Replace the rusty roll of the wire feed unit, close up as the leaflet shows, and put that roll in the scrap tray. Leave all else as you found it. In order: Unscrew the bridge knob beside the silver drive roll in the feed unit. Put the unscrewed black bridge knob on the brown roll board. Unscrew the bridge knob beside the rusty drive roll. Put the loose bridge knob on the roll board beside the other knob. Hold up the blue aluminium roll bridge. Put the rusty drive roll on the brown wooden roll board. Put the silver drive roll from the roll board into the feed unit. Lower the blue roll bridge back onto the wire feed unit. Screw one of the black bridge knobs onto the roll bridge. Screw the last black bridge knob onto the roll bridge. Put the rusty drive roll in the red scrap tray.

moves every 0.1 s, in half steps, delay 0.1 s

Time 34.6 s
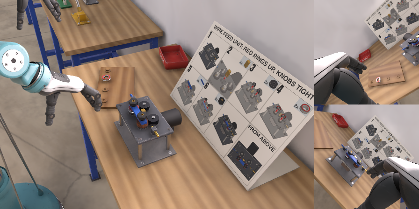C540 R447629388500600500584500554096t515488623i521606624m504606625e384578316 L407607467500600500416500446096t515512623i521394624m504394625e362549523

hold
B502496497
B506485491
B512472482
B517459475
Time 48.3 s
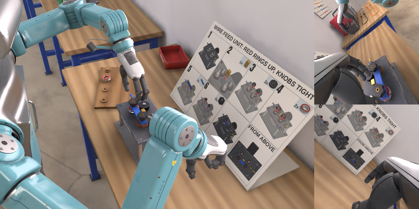C540 R528650363500600500590500544033t515514625i515579626m506544574e477655314 L480653439500600500434500575050t515485624i523421625m506420626e423621513

hold
R500502500e505508503 Le504506501
Re505508503
hold
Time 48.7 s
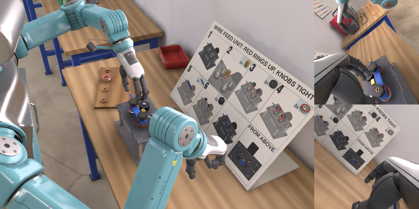C540 R528650363500600500590500544033t515514625i515579626m506544574e478656315 L480653439500600500434500575050t515485624i523421625m506420626e423622514

hold
hold
hold
hold
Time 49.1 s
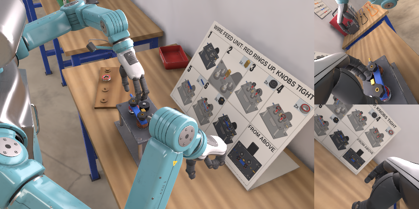C540 R528650363500600500590500544033t515514625i515579626m506544574e478656315 L480653439500600500434500575050t515485624i523421625m506420626e423622514

R500500500
hold
R500498500e504504501 L500498500e502502499
Re509508503 Le504506501
Re515512506 Le509510501
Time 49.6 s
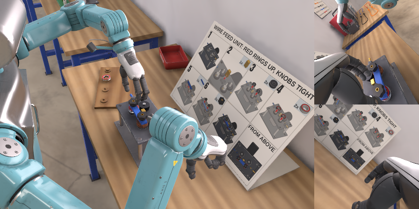C540 R528650363500600500590500544033t515514625i515579626m506544574e479657315 L480652439500600500434500575050t515485624i523421625m506420626e424623514

R500500500e516512505 L500502500e509514501
R500502500e515512506 L500502500e509514501
Re509508503 Le506508500
hold
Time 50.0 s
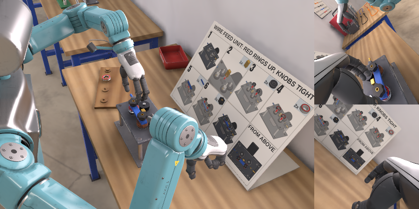C540 R528650363500600500590500544033t515514625i515579626m506544574e482659317 L480653439500600500434500576050t515485624i523421625m506420626e426625514

hold
R500500500
hold
hold
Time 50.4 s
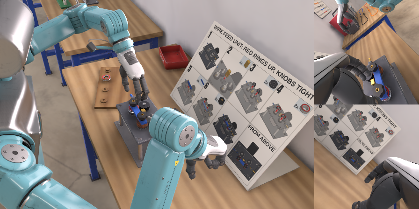C540 R528650363500600500590500544033t515514625i515579626m506544574e482659317 L480653438500600500434500576050t515485624i523421625m506420626e426625514

L500506500500510500500t500499500i500501500m500502499
L500510500500524500500t500497500i500502500m500503499
L502514499500538500500t500495500
L502518499501546502500t501486498i500506499m500506499
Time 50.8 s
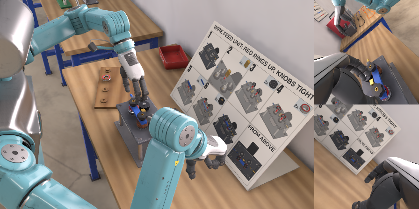C540 R528650363500600500590500544033t515514625i515579626m506544574e482659317 L480654439500600500447500585045t515483624i523422625m506423625e427628513

L502520499501542502500t500500501i501500500m500500501
L500522500500532500500t500490498i500506499m500505499
L500522500500518500500t499505501i500500501m500500501
L500522500t499500500i500501500m500502500
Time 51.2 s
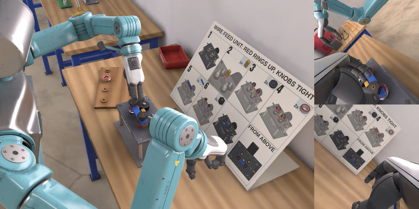C540 R528650363500600500590500544033t515514625i515579626m506544574e482659317 L480659438500600500469500595033t515475623i524427625m506427625e429633511

L500516500t500499501i500503501m500504501
L500508500
Li500504500m500505500
Lt500499500i500506500m500505500
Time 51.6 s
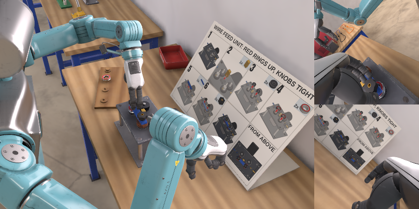C540 R528650363500600500590500544033t515514625i515579626m506544574e482659317 L480661438500600500469500595030t515475624i524429626m506431625e429635511

Lt500501500i500506500m500505500
Li500505500m500505500
Li500501500m500505500
L500500500500496500500t500492499i499505499m500503499
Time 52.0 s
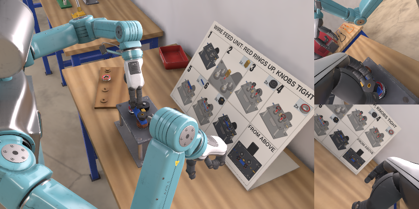C540 R528650363500600500590500544033t515514625i515579626m506544574e482659317 L480661438500600500469500595026t515476624i524434626m506436626e429635511

L501500502500474500500t502477493i498511496m500509495
L501500502500446500500t503466487i498517494m499514492e478476522
L498500501500422500500t503474491i498514495m499512494
L498500501500406500500t504472490i498515495m499513494
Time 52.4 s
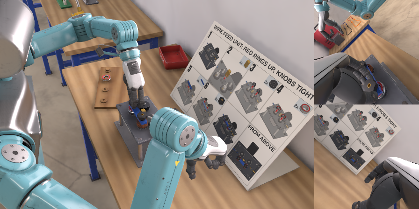C540 R528650363500600500590500544033t515514625i515579626m506544574e482659317 L480661439499600500445499583022t514473624i524435625m506436625e426630515

L500500500500396500500t505468487i497517494m500515493
L499500498500392500500t506465485i497519493m500517492
L499498498500392500500
L501500497500392500500e538450435
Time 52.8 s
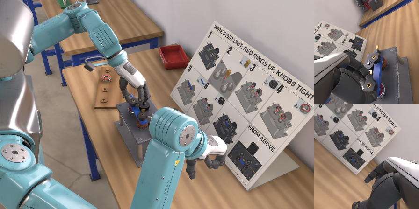C540 R528650363500600500590500544033t515514625i515579626m506544574e482659317 L480661439499600500401499513022t514473624i524435625m507436625e428621510

L501500497502390499500
L501498497502396499500e535446415
L501498497502432499500
L501498497502472499500e506474468
